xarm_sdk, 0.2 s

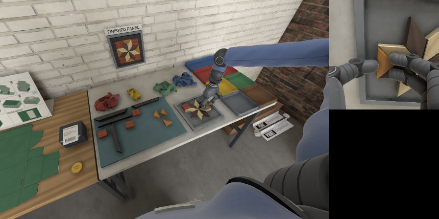R 680 -528 828, 0 0 -100, -15 99 0, 18, tips 0 -21 159, 15 18 161, -15 19 161. Camera 131 -34 1540, 63 -21 -74, -31 -95 0
arm.set_servo_cartesian([680.4, -528.4, 827.5, -179.9, 0.1, -171.3])
arm.set_gripper_position(99)
arm.move_thumb(0.0, -21.4, 158.8)
arm.move_index(15.2, 18.2, 160.5)
arm.move_middle(-15.2, 19.3, 160.7)

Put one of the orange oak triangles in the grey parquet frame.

arm.set_servo_cartesian([680.4, -528.3, 827.8, -179.9, 0.1, -171.3])
arm.set_gripper_position(103)
arm.move_thumb(0.0, -23.4, 158.8)
arm.move_index(15.2, 20.2, 160.5)
arm.move_middle(-15.2, 21.3, 160.7)
